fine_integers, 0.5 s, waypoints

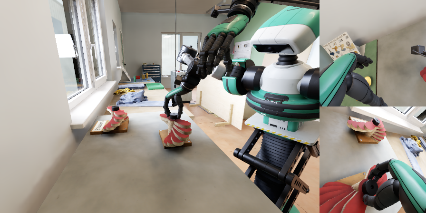R 487 -244 124, -1 0 -100, 26 -97 0, 37, tips 16 18 125, 24 70 125, 7 72 125, -10 43 56, -22 42 51. L 525 -9 332, 0 0 -100, -100 0 0, 96, tips 15 12 123, 21 -106 124, 4 -106 125, -13 -107 122, -28 -104 102. Base. Camera 897 276 362, -52 -80 -29, -84 55 -2
48700,-24450,12367,-31115,-4114,223,3749,1601,1827,12470,2433,6989,12539,658,7162,12532,-998,4281,5582,-2185,4184,5087,52467,-920,33223,22202,-22203,0,9600,1508,1200,12309,2109,-10566,12423,398,-10620,12530,-1253,-10689,12154,-2814,-10439,10221,0,0,0

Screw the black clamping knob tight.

48693,-24228,12350,-24260,-19820,192,4553,1501,1610,12470,2428,7706,12538,657,7695,12532,-988,4087,6369,-2146,3984,5680,52408,-974,33220,22210,-22211,6,9600,1508,1200,12309,2109,-10566,12423,398,-10620,12530,-1253,-10689,12154,-2814,-10439,10221,3,5,2
